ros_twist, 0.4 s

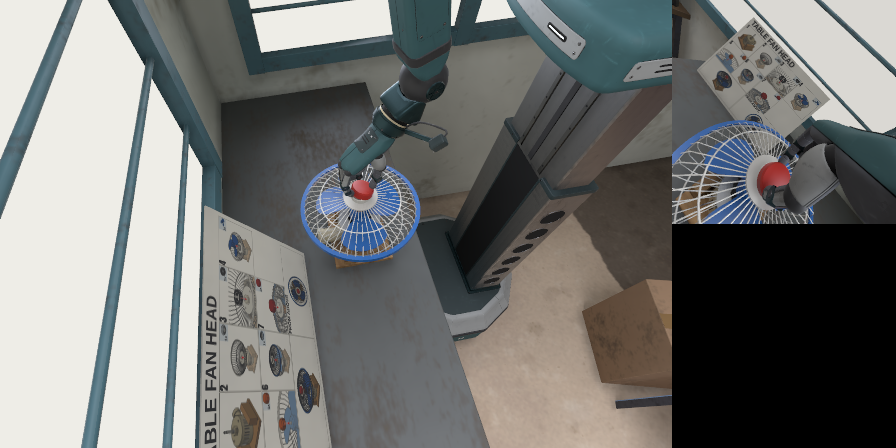R 418 104 213, -1 1 -100, 98 21 -1, 21, tips 15 20 124, 16 68 125, 7 44 71. Camera 520 509 779, -6 -50 -86, -98 17 -3

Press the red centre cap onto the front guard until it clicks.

twist: {linear: {x: 0.003, y: -0.001, z: 0.032}, angular: {x: 0.00, y: 0.00, z: 0.00}}
gripper: {position: 0.024}
thumb: {thumb_x: 0.000, thumb_y: -0.015, thumb_z: 0.001}
index: {index_x: -0.001, index_y: 0.022, index_z: 0.001}
middle: {middle_x: -0.001, middle_y: 0.000, middle_z: 0.006}
